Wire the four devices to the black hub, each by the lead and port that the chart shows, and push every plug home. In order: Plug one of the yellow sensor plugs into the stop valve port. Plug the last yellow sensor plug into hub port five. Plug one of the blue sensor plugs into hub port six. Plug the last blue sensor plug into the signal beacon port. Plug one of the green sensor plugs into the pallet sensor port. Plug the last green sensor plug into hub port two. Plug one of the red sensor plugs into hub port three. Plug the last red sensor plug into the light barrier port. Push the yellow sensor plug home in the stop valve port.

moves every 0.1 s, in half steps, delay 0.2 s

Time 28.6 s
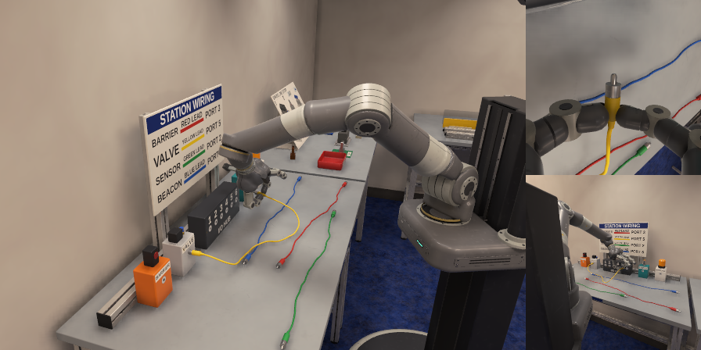C523 R498653563526578557541437566005t500484657i530595676m500512659r470595677e561560486

R460532484510478497500
R460536505504492499500
R468524511
R480510507
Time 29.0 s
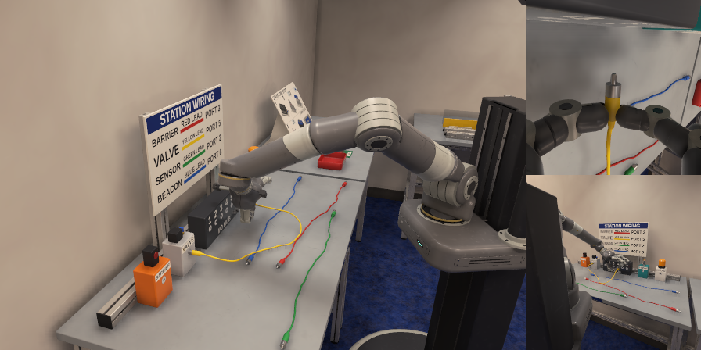C523 R489659556516569571520428566005t500484657i530595676m500512659r470595677e561568474

hold
hold
hold
R500500500500498500500
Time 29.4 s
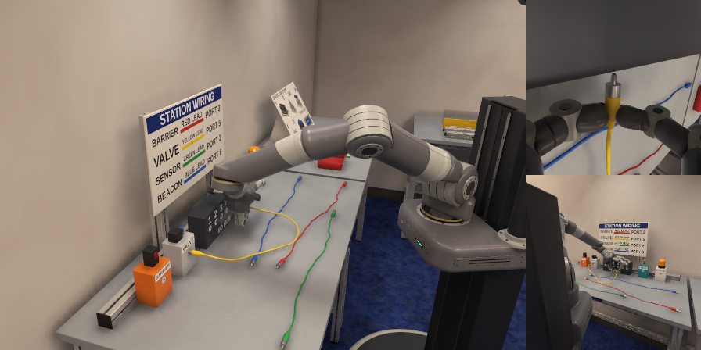C523 R487660557515569571521428566005t500484657i530595676m500512659r470595677e559570475

hold
hold
hold
R498500501
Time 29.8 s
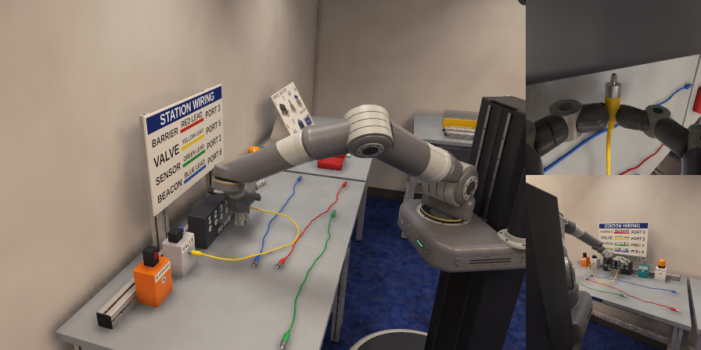C523 R487661556515569571520428566005t500484657i530595676m500512659r470595677e559570475

R490498503
R484498506500500503500
R482500507
R484500506
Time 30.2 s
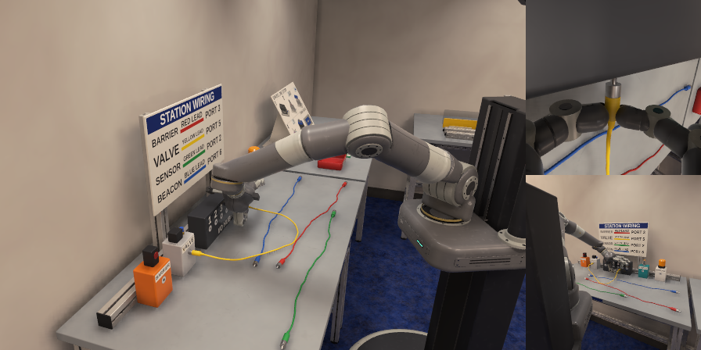C523 R485660557514569571521428566005t500484657i530595676m500512659r470595677e559571476

R485500504
R488498505
R488498505
R485498504
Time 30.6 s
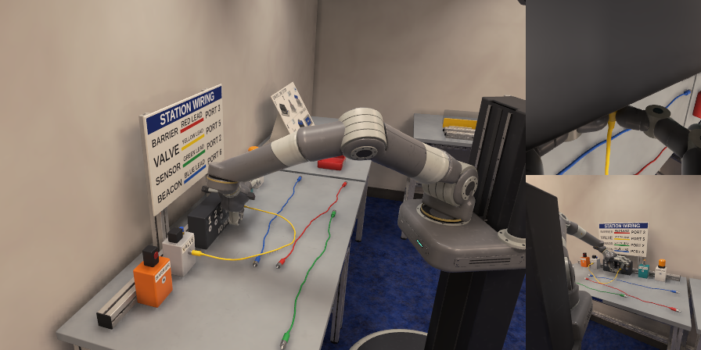C523 R482660558514569571521428566005t500484657i530595676m500512659r470595677e557573477

R482498507
R481498508
R485498507
hold
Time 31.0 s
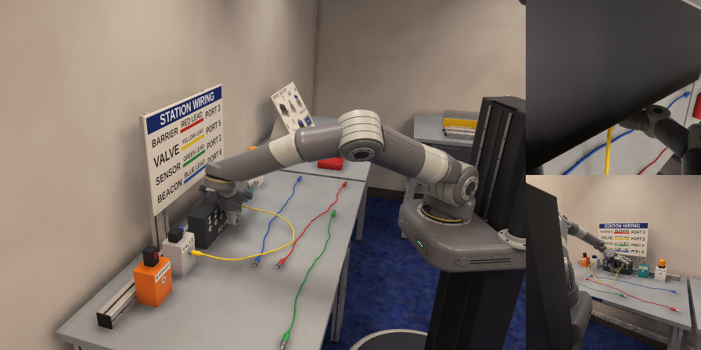C523 R480660558514569571521428566005t500484657i530595676m500512659r470595677e555574478

hold
hold
hold
hold
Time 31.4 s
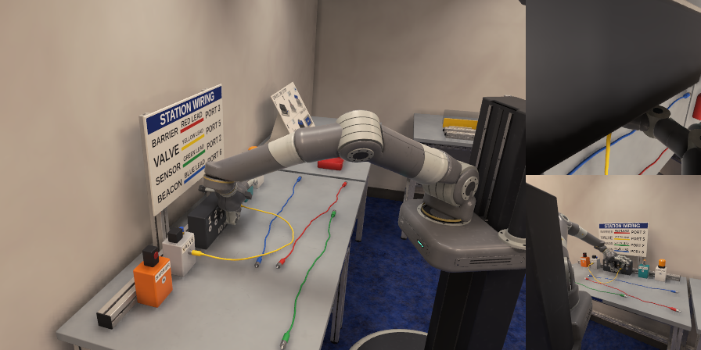C523 R480660559514569571521428566005t500484657i530595676m500512659r470595677e555574479

hold
hold
hold
R496496501
R503496500
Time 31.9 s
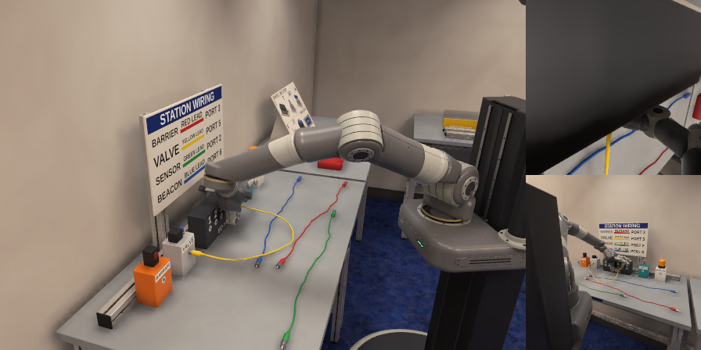C523 R480660559514569571521428566005t500484657i530595676m500512659r470595677e555574479

hold
Rt500511494m500482489
Rt500504498m500493497
R498496501t500499500m500501500
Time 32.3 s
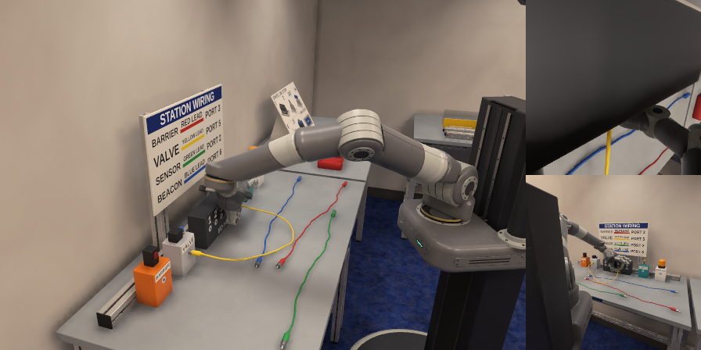C523 R480660559514569571521428566005t500483657i530595676m500512659r470595677e556573478

Rt500498500m500502500
Rt500497499m500503499
Rt500496499m500504499
Rt500491501i500514492m500509500r500515492
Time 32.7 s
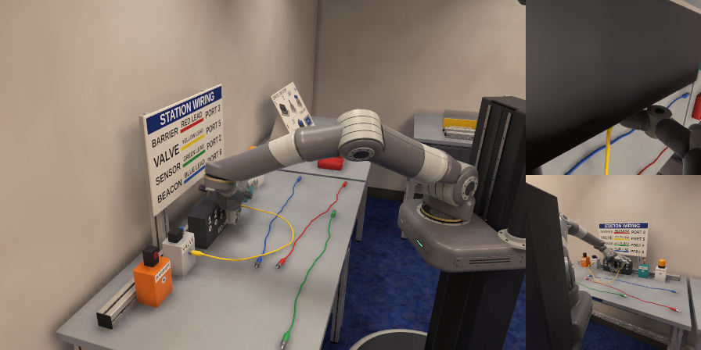C523 R480660559514569571521428566010t500481657i530595676m500514660r470595677e556573478

Rt500492501i500522487r500518490
Rt500496501i500523486m500506501r500518489
Ri500516489r500515490
Rt500501500i500509492r500513490
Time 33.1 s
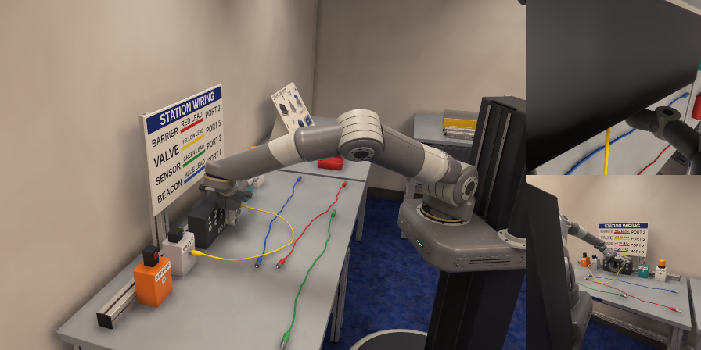C523 R480660559514569571521428566025t500473658i530614666m500522660r470610668e556573478

Ri500505495r500510492
Ri500503497
Ri500503497
Ri500503497
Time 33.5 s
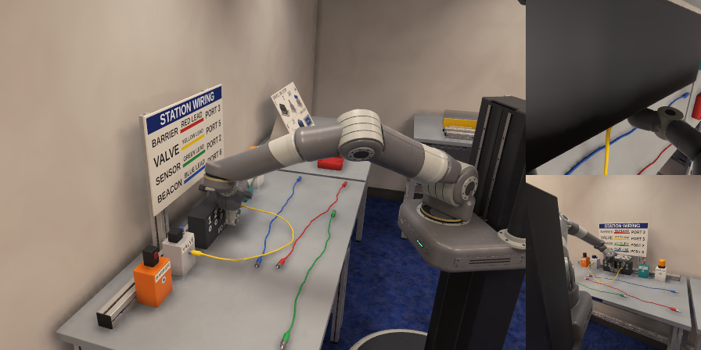C523 R480660559514569571521428566025t500474658i530619662m500523660r470623658e556573478

Ri500503497r500501499
R501494494i500503497
R506474479i500503497
R513452466500496500500
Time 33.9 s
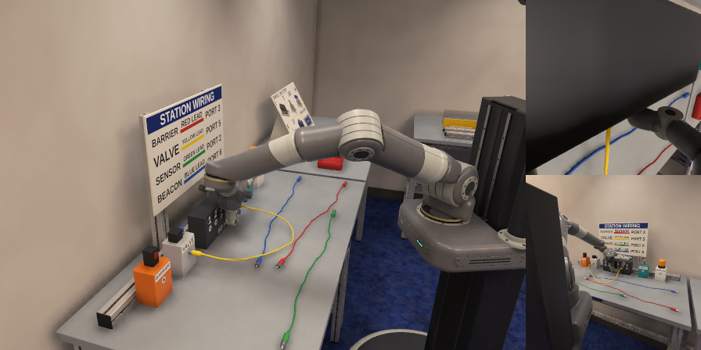C523 R480660559514569571521428566025t500474658i530618663m500523660r470624657e556573478

R525436464497482500500
R531436472494468499500
R525458477492452499500i500506495
R514484476490440498500t500501500i500509492m500499500
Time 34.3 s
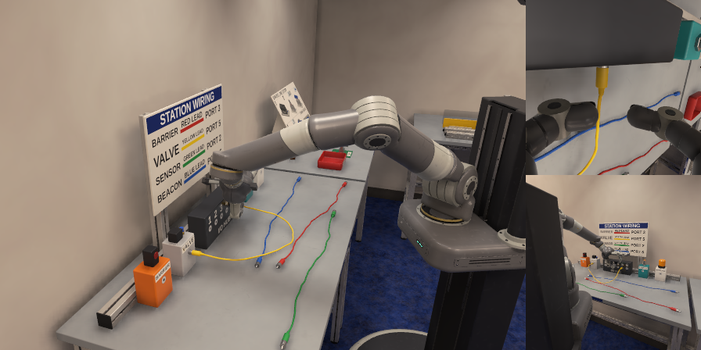C523 R484647551504571571512429570025t500474658i530615665m500523660r470625657e568560474

R508498475490436498500t500503499i500507494m500495498r500497502
R508502475490436498500t500501500i500507494m500499500r500499500
R508504475491438495500t500503499i500504496m500495498r500497502
R506504476492438494500t500500501i500505496m500502501r500502498
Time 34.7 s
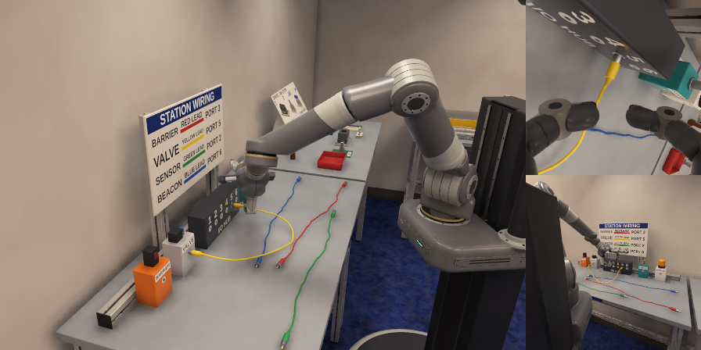C523 R486645546477575562480434573022t500475657i530619662m500521659r470623658e581546478

R505504478492436494500i500505496
R506502479492440494500i500503497
R504500483492452494500i500503497
R503500487495462494500
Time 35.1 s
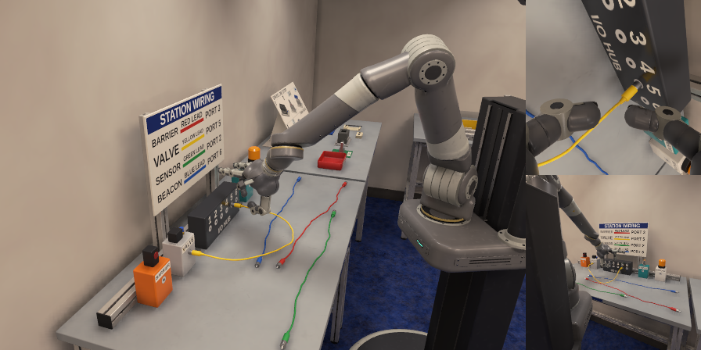C523 R487647539454580538441441554022t500476658i530623658m500521660r470624657e595531496

R502502490496466495500r500501500
R502502490496468495500
R504500492498470494500
R502500490498470494500
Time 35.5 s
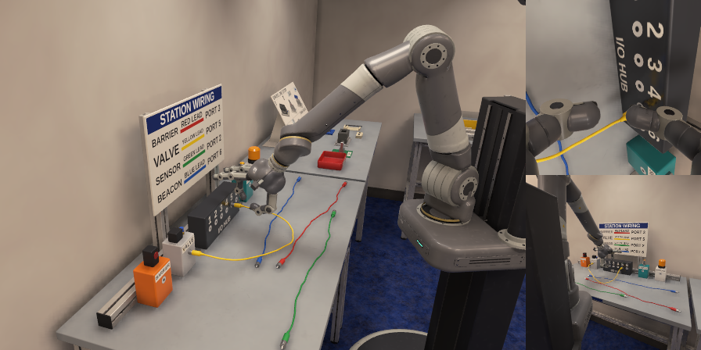C523 R487647536449583523425444537023t500476658i530624657m500522660r470626656e598528508

R504502489496472495500
R504500492497472497500
R502500490499470496500
R504502489499470493500
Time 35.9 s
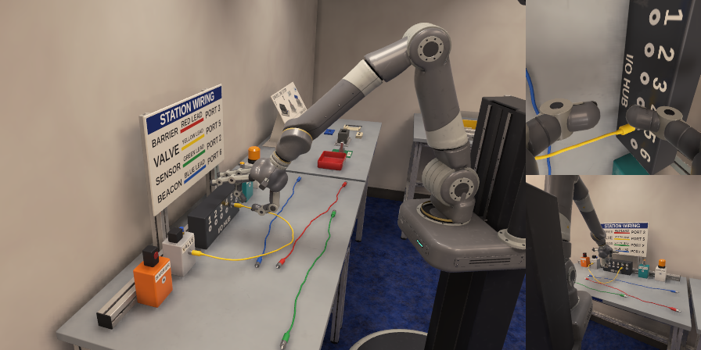C523 R488647533448585511417447519023t500476658i530624657m500522660r470625657e600527518

R502504490499470493500
R503504487499468496500
R503502485501460494500
R504500483501452492500
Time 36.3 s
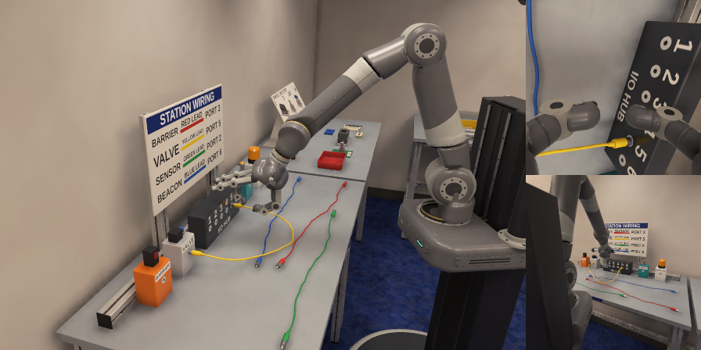C523 R489648531451587501413451501023t500476658i530624657m500522660r470625657e600527524

R505502481501444492500
R505504478504438492500
R505502478505436491500
R505504475505436491500
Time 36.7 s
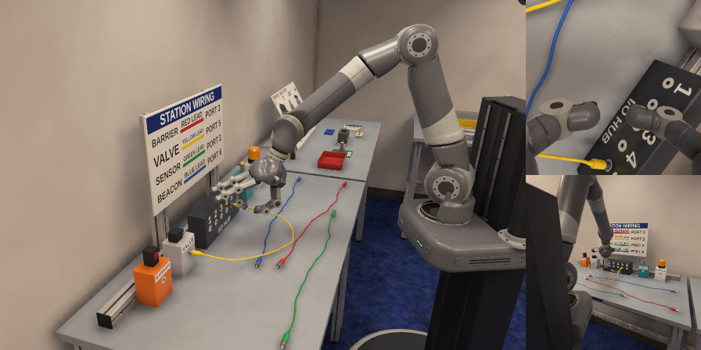C523 R490648525460590483419456461023t500476658i530624657m500522660r470625657e598529535

R504506476506436492500
R505506478509436495500
R506504476509436495500
R505504475509436495500
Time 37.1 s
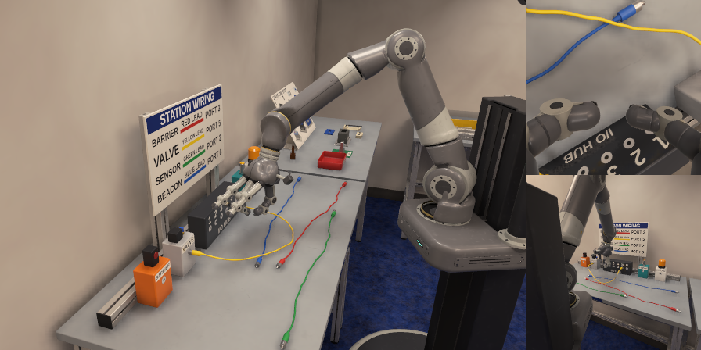C523 R492649520476593472446464424023t500476658i530624657m500522660r470625657e592533541

R504506476510436497500
R506504476510436499500
R506502476510438502500
R506502476510438502500
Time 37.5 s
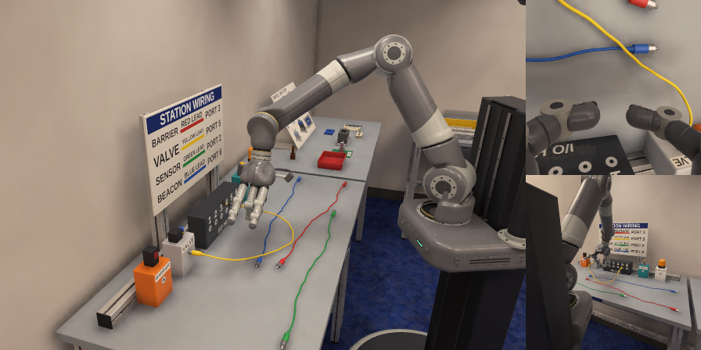C523 R494650515491595472484470406023t500476658i530624657m500522660r470625657e587537544

R506504476510436502500
R505504475509436505500
R506504476509438505500
R508504478508438506500
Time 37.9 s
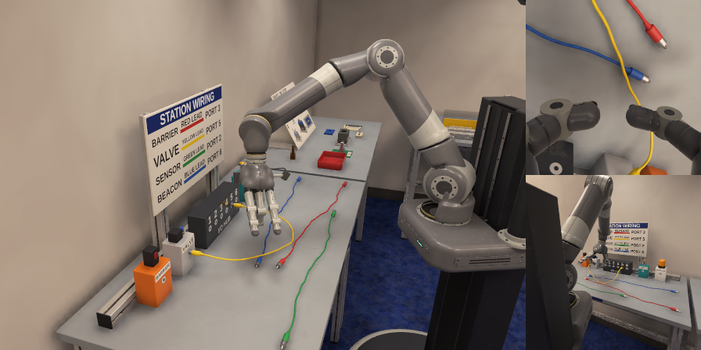C523 R496651510501597477532478408023t500476658i530624657m500522660r470625657e582540545

R506504476506438508500
R506502476506438508500
R506502476505436509500
R506506476503436510500
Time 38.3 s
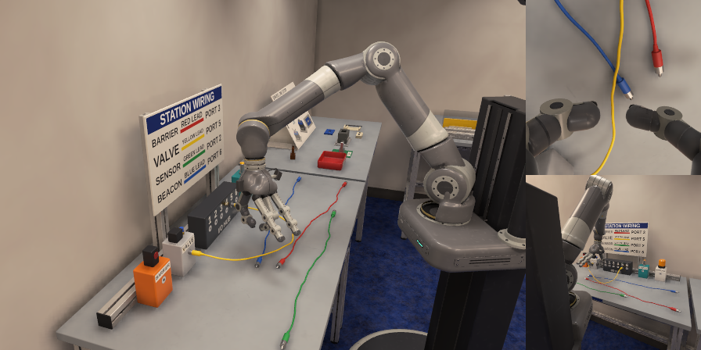C523 R497651505505599485577486438023t500476658i530624657m500522660r470625657e578542544

R506510479502440509500
R506514482501446507500
R504524483499456508500
R504540489499468506500
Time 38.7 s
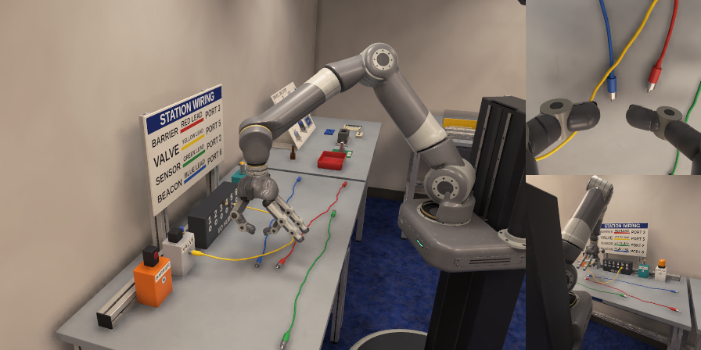C523 R499654501505599489598493479023t500476658i530624657m500522660r470625657e577543544

R502544493500480503500
R500538497
R500524500
R500510500
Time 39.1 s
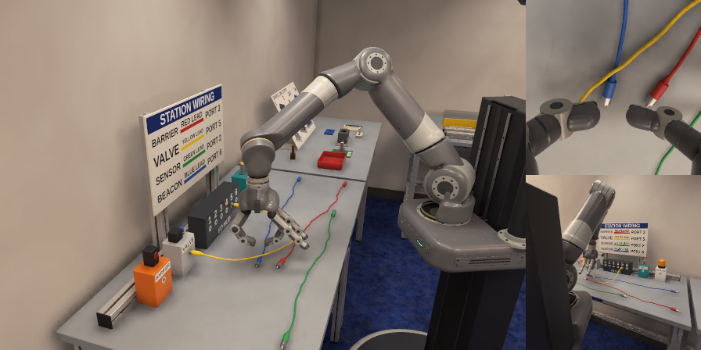C523 R499663499504599490600496496023t500476658i530624657m500522660r470625657e573547546

hold
hold
hold
R497514484
R493528470500502500500
